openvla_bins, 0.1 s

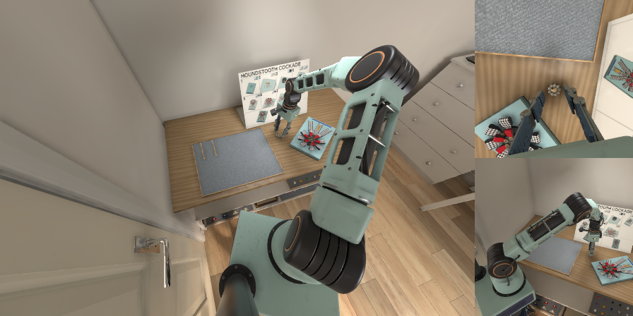R 241 -152 889, 0 52 86, -60 -68 41, 47. Base. Camera 731, 0 -52 -86

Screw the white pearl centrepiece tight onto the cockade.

128 131 132 128 128 128 87 128 128 128
